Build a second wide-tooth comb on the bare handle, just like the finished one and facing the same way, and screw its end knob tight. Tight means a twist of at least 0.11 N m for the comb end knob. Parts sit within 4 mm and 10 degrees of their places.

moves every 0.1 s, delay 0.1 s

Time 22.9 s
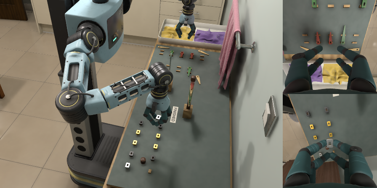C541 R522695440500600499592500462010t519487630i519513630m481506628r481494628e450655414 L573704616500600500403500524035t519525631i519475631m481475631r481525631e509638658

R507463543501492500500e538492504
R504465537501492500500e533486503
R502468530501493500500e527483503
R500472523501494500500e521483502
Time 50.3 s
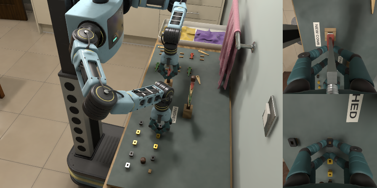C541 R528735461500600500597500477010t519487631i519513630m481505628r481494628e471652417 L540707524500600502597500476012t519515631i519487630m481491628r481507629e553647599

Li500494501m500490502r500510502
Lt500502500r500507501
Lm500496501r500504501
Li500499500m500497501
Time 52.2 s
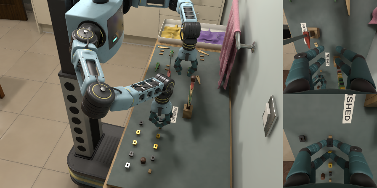C541 R528724462500600500597500477010t519487631i519513630m481505628r481494628e470649416 L561698520500600502597501477027t519522631i519479631m481479631r481521631e553642595

R506454531 L527519532499492499500
R507454535 L526521535499492499500
R506456537500499501500 L525521535499492499500
R506458536 L525521534500492500500
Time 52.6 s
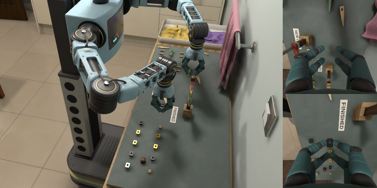C541 R530709472501600500597499477010t519487631i519513630m481505628r481494628e477645417 L571704529500600501599500486027t519522631i519479631m481479631r481521631e553645603

R505459535500499500500 L525522534500492500500
R505458534 L525522535500492500500e494504518
R505458534500499500500 L524523535499492499500
R506459535 L520525532500493499500
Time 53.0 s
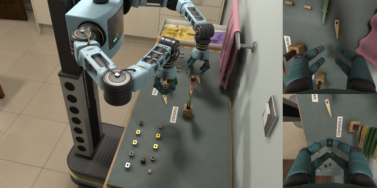C541 R533694484501600500597499478010t519487631i519513630m481505628r481494628e487640422 L580711540499600500600501495027t519522631i519479631m481479631r481521631e551647610

R506462536 L516528526500494499500
R506468539 L510529516
R506475542 L505528507
R506485546 L501524502
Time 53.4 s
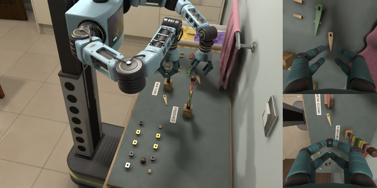C541 R536681496500600499598500478010t519487631i519513630m481505628r481494628e497634430 L587721550500600500600500502027t519522631i519479631m481479631r481521631e549650614

R506491550 L499518500
R507496555e529493545 L498510500
R507499557
R507502551
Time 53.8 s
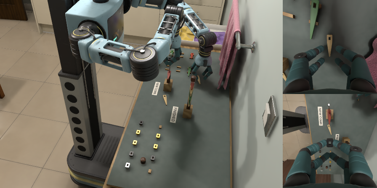C541 R539677512500600499598500478010t519487631i519513630m481505628r481494628e508632444 L587728550500600500600500503027t519522631i519479631m481479631r481521631e549653613

R505505540
R504506526
R502507515
R500505507
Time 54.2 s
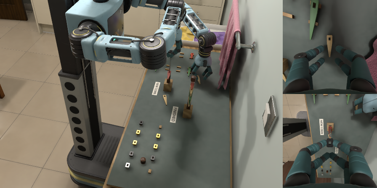C541 R541678528499600499598500478010t519487631i519513630m481505628r481494628e515631457 L587728550500600500600500503027t519522631i519479631m481479631r481521631e549653613

R499503503
hold
hold
hold
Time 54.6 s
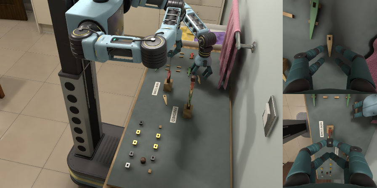C541 R542679530500600500598500478010t519487631i519513630m481505628r481494628e516632459 L587728550500600500600500503027t519522631i519479631m481479631r481521631e549653613

hold
hold
L499499499
L498499498
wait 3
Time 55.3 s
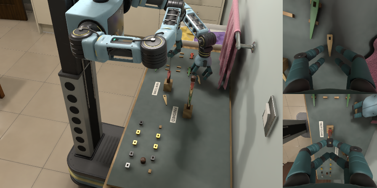C541 R542679530500600500598500478010t519487631i519513630m481505628r481494628e516632458 L587728550500600500600500503027t519522631i519479631m481479631r481521631e549653613

hold
R499501500500501500500
R499502500
R499504500
R499505499
R499506499
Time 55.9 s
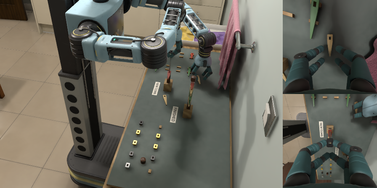C541 R542680530500600500597500478010t519487631i519513630m481505628r481494628e516632459 L587728550500600500600500503027t519522631i519479631m481479631r481521631e549653613

R499506499
R499507499
R499507499
R499507500
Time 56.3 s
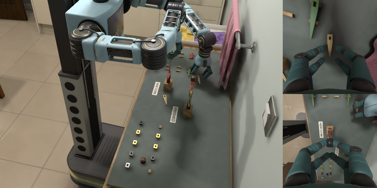C541 R542682530500600500597500478010t519487631i519513630m481505628r481494628e516633458 L587728550500600500600500503027t519522631i519479631m481479631r481521631e549653613

hold
hold
hold
hold
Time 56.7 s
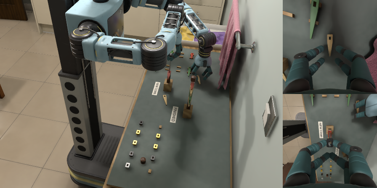C541 R542684530500600500597500478010t519487631i519513630m481505628r481494628e516634459 L587728550500600500600500503027t519522631i519479631m481479631r481521631e549653613

R499505499
R499510499
R499515499
R499516499
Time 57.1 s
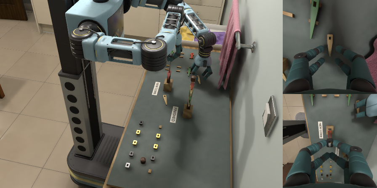C541 R542686530500600500597500478010t519487631i519513630m481505628r481494628e516635458 L587728550500600500600500503027t519522631i519479631m481479631r481521631e549653613

R499516500
R499516500
R498516500e500504499
R498516499
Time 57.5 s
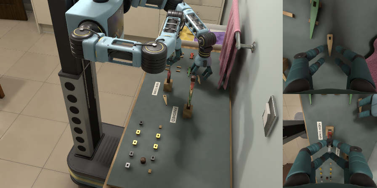C541 R543691530500600500597500478010t519487631i519513630m481505628r481494628e516638458 L587728550500600500600500503027t519522631i519479631m481479631r481521631e549653613

R498516499500500499500
R498516499
R498513499
R498509499
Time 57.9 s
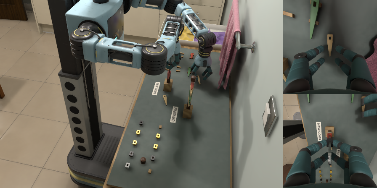C541 R542697530500600499597499478010t519487631i519513630m481505628r481494628e516639458 L587728550500600500600500503027t519522631i519479631m481479631r481521631e549653613

Rt500513495i500481492
Rt500510496i500486494m500491496r500509496
Rt500503499i500495498m500497499r500503499
Rt500499500i500501500m500501500r500499500
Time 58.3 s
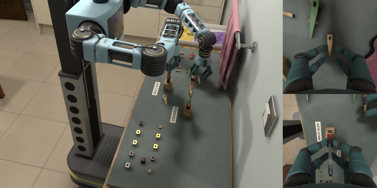C541 R542700530501600499597499478010t519487631i519513630m481505628r481494628e516640458 L587728550500600500600500503027t519522631i519479631m481479631r481521631e549653613

Rt500496500i500503500m500503500r500497500
Rt500495500i500504500m500505500r500495500
Rt500492500i500508500m500511501r500491501
Rt500495500i500505500m500512502r500490502
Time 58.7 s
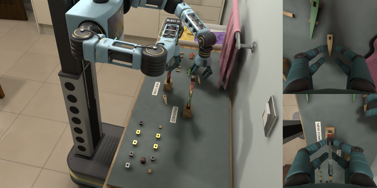C541 R542700530501600499597499478018t519482631i519517631m481509628r481490628e516640458 L587728550500600500600500503027t519522631i519479631m481479631r481521631e549653613

Rm500510502r500491502
hold
Rm500504501
Rr500498501
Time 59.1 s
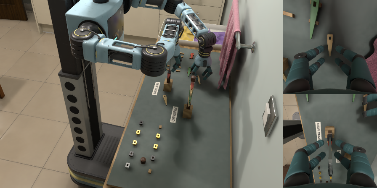C541 R542700530501600499597499478027t519478631i519521631m481520631r481480630e516640458 L587728550500600500600500503027t519522631i519479631m481479631r481521631e549653613

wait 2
R496498489
R494495479
R493494473500498500500
R494494473500496500500 L499499499
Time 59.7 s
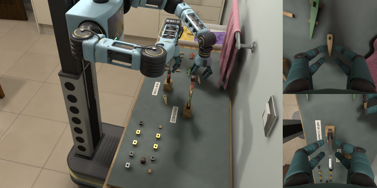C541 R541699527501600500597499478027t519478631i519521631m481521631r481479631e515640455 L587728550500600500600500503027t519522631i519479631m481479631r481521631e549653613

R495496475500489500500
R495498478500483501500
R496500480499479501500
R497501481499478501500
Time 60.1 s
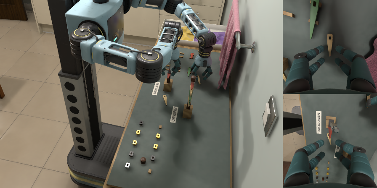C541 R540698518501600500599499488027t519478631i519521631m481521631r481479631e511640447 L587728550500600500600500503027t519522631i519479631m481479631r481521631e549653613

R498502484499478500500
R499502487500478500500
R499502492500477500500e496498493
R499502494500477500500
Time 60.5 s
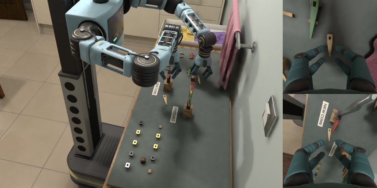C541 R539698513501600500599499515027t519478631i519521631m481521631r481479631e508640443 L587728550500600500600500503027t519522631i519479631m481479631r481521631e549653613

R499501495500477500500
R499501495500477500500
R498501495500477500500
R498502495499478500500
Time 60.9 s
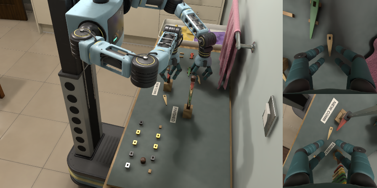C541 R539699511501600500591500541027t519478631i519521631m481521631r481479631e507640441 L587728550500600500600500503027t519522631i519479631m481479631r481521631e549653613

R499502496499478500500
R499503497500477500500
R499503497500477500500
R499504497500477500500
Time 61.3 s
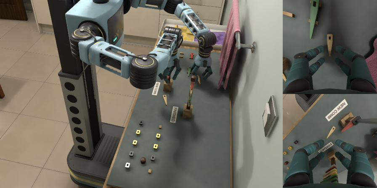C541 R539700510501600500577500564027t519478631i519521631m481521631r481479631e506640440 L587728550500600500600500503027t519522631i519479631m481479631r481521631e549653613

R499504497500478500500e499498498
R499504497500478500500 Le501498498
R498503497500478500500
R498503498500477500500
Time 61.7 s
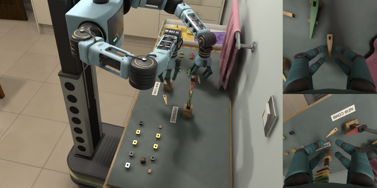C541 R539701509500600500557500582027t519478631i519521631m481521631r481479631e506640440 L587728550500600500600500503027t519522631i519479631m481479631r481521631e549654613

R498505498500477500500
R498505499500477500500
R499505499500477500500
R499505500500477500500
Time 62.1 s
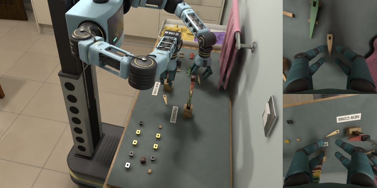C541 R539703508500600500532500595027t519478631i519521631m481521631r481479631e506640439 L587728550500600500600500503027t519522631i519479631m481479631r481521631e549653613

R499506500500478500500
R499506500500478500500
R499505500500478500500
R499504499500477499500
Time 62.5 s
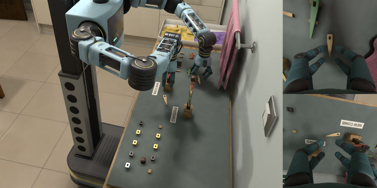C541 R538705508500600500506500600027t519478631i519521631m481521631r481479631e506641439 L587728550500600500600500503027t519522631i519479631m481479631r481521631e549653613

R499504499500477499500
R499505499500477500500
R499506500499478500500
R499507500499478500500
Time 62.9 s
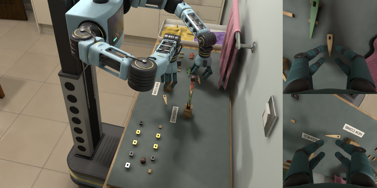C541 R538707508501600500478500598027t519478631i519521631m481521631r481479631e505642439 L587728550500600500600500503027t519522631i519479631m481479631r481521631e549653613

R498508500500477500500
R498508500500477500500
R498508500500477500500e501499501
R499508500500478500500
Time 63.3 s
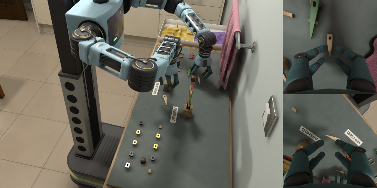C541 R538709508500600500453500588027t519478631i519521631m481521631r481479631e506643440 L587728550500600500600500503027t519522631i519479631m481479631r481521631e549653613

R499508500500478500500
R500508500500478500500
R499508500500477499500
R499507500500477499500
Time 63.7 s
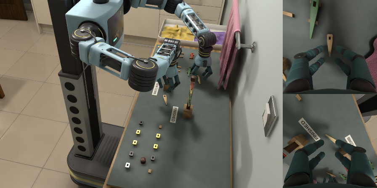C541 R538712508500600500431500573027t519478631i519521631m481521631r481479631e506643440 L587728550500600500600500503027t519522631i519479631m481479631r481521631e549653613

R499507500500477500500
R499508500500477500500
R499508500500477500500
R499507500500479500500
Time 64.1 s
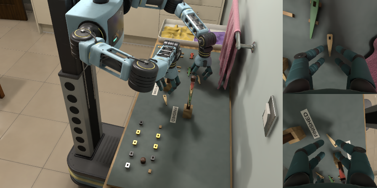C541 R538715508500600500414500551027t519478631i519521631m481521631r481479631e506644440 L587728550500600500600500503027t519522631i519479631m481479631r481521631e549653613

R499504499500485500500
hold
hold
R499500500
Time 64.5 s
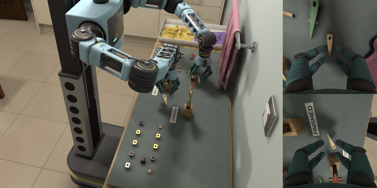C541 R538717508500600500406500533027t519478631i519521631m481521631r481479631e506645441 L587728550500600500600500503027t519522631i519479631m481479631r481521631e549653613

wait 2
R499502500500493500500
R499506500500485500500
R499512500500479500500
R498518500500478500500e502504504
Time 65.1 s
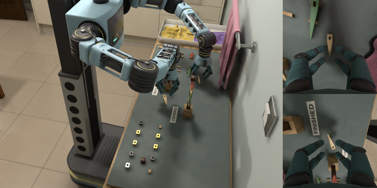C541 R538718508500600500403500526027t519478631i519521631m481521631r481479631e506645441 L587728550500600500600500503027t519522631i519479631m481479631r481521631e549653613

R498522500500480499500
R498523499500482499500
R499519500500486500500
R499514500500490500500
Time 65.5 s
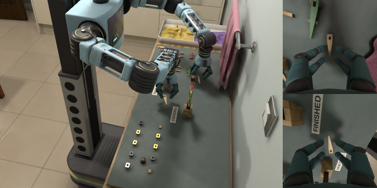C541 R538725508500600500400500502027t519478631i519521631m481521631r481479631e507647442 L587728550500600500600500503027t519522631i519479631m481479631r481521631e549653613

R499508500
hold
hold
hold
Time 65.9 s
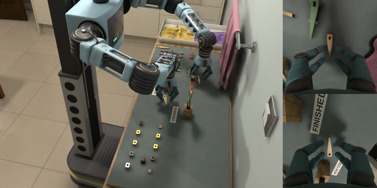C541 R538729508500600500400500493027t519478631i519521631m481521631r481479631e507649443 L587728550500600500600500503027t519522631i519479631m481479631r481521631e549653613

R499503500
R500506500
R500510501
R500511501
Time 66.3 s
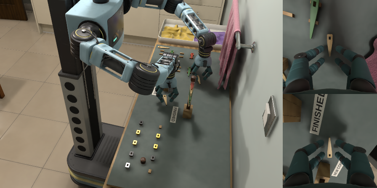C541 R538730508500600500400500493027t519478631i519521631m481521631r481479631e507649443 L587728550500600500600500503027t519522631i519479631m481479631r481521631e549653613

R500512500
R499511500501500500500
R499509500
R499506501
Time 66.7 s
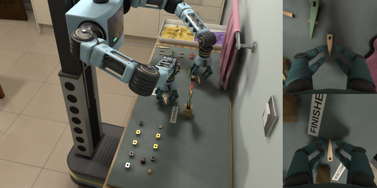C541 R538734508500600500400500493027t519478631i519521631m481521631r481479631e507651444 L587728550500600500600500503027t519522631i519479631m481479631r481521631e549653613

hold
R499503500
Rr500499500
Rt500504500i500496500m500496500r500505500
hold
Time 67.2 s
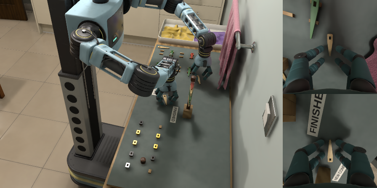C541 R539735508500600501400500493026t519479631i519521631m481521631r481479631e507652444 L587728550500600500600500503027t519522631i519479631m481479631r481521631e549653613

Rt500504500
Rt500505500i500496500m500495500r500505500
Rt500505500i500496500r500506500
Rt500505501m500499500
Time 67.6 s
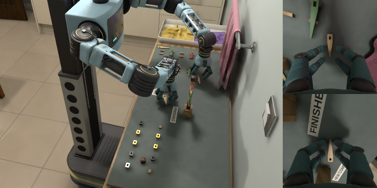C541 R539735508500600501400500493017t519484631i519517631m481522631r481480632e507652444 L587728550500600500600500503027t519522631i519479631m481479631r481521631e549653613

Rt500505500i500496500r500507499
Rt500505500i500496500r500507499
R498503500t500506499i500496500r500507499
R497502500i500496500r500507499
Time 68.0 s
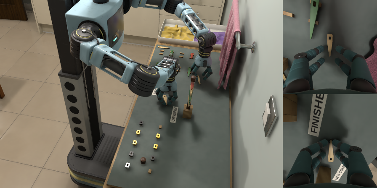C541 R539735508500600501400500493009t519488632i519513631m481523632r481483632e507652444 L587728550500600500600500503027t519522631i519479631m481479631r481521631e549653613

R497500500500500500500t500506499i500496500r500506499
R497497500t500506500i500496501r500505500
R498495500t500503500i500496500r500505500
R499495500t500499500i500501500r500504500
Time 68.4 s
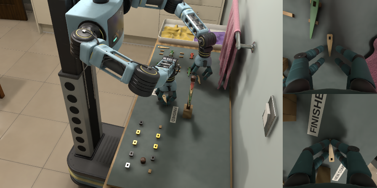C541 R539734508500600501400500493000t519493632i519509631m481521631r481490631e507652444 L587728550500600500600500503027t519522631i519479631m481479631r481521631e549653613

Rr500505500
Rt500505498i500494497m500494498r500504498
Rt500509496i500487495m500488496r500509495
Rt500503500i500496500m500495500r500501500
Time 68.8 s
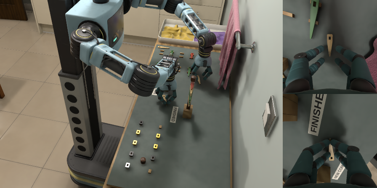C541 R539734508500600501400500493000t519494631i519508630m481518631r481496630e507651444 L587728550500600500600500503027t519522631i519479631m481479631r481521631e549653613

Ri500497501m500498501
Rt500486501i500513501m500506502r500482503
Rt500486500i500512500
hold
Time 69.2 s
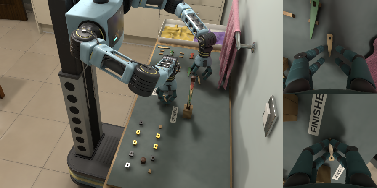C541 R539734508500600501400500493007t519488632i519512632m481516631r481490631e507651444 L587728550500600500600500503027t519522631i519479631m481479631r481521631e549653613

hold
hold
Rm500501500
R499496500t500491500i500509500m500509500r500491500
R499491499m500509500
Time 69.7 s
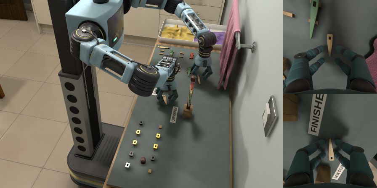C541 R539734508500600501400500493023t519480631i519519632m481519631r481481631e507651444 L587728550500600500600500503027t519522631i519479631m481479631r481521631e549653613

R499489499
R499492499
hold
hold
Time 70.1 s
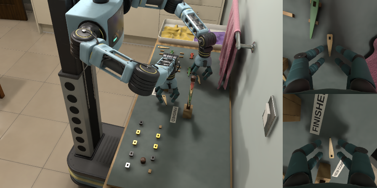C541 R539731508501600501400501493040t519471631i519527632m481528631r481472632e507650443 L587728550500600500600500503027t519522631i519479631m481479631r481521631e549653613

hold
Ri500501500m500501500r500499500
Rt500495501i500506501m500506501r500494501
Rt500483503i500518503m500518503r500482503
Rt500472501i500530501m500530501r500470501
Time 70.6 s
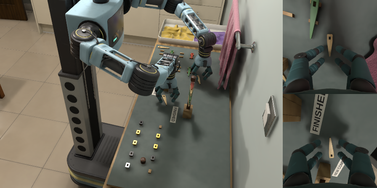C541 R539731508500600501400500493046t519469632i519531632m481531632r481469632e507650443 L587728550500600500600500503027t519522631i519479631m481479631r481521631e549653613

Rt500472499i500532499m500532499r500468499
Rt500479497i500523497m500523497r500477497
hold
hold
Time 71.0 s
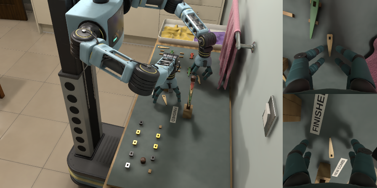C541 R539731508500600501400500493109t519437632i519563632m481563632r481437632e507650443 L587728550500600500600500503027t519522631i519479631m481479631r481521631e549653613

hold
Rt500505500i500495500m500495500r500505500
Rt500512500i500489500m500488500r500511500
Rr500511500
Rt500510499i500490499m500489499r500510499
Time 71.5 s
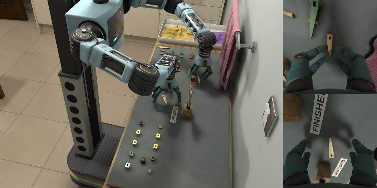C541 R539731508500600501400500493104t519440632i519561632m481561632r481439632e507650443 L587728550500600500600500503027t519522631i519479631m481479631r481521631e549653613

Rt500511499i500490499m500489499r500510499
Rt500511495i500490499m500489496r500510498
Rt500513488i500489492m500488489r500511492
Rt500517483i500487487m500482483r500514486
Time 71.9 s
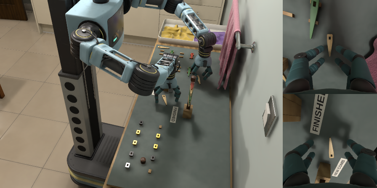C541 R539731508500600501400500493077t519455630i519548631m481547630r481452631e507650443 L587728550500600500600500503027t519522631i519479631m481479631r481521631e549653613

Rt500514485i500483483m500485484r500516483
Rt500510490i500486486m500488488r500513486
Rt500508494i500490489m500492492r500510490
Rt500502497i500492493m500492495r500509494
